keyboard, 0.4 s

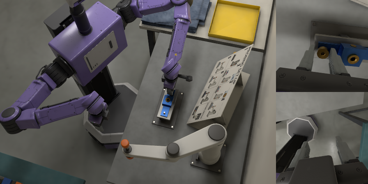R -298 1311 531, 0 100 0, -32 0 -95, 68. L 24 1441 750, 0 100 0, -37 0 -93, 37. Base. Camera 2361, -9 89 46, 99 10 0

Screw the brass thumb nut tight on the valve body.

L> a1 s1 q50
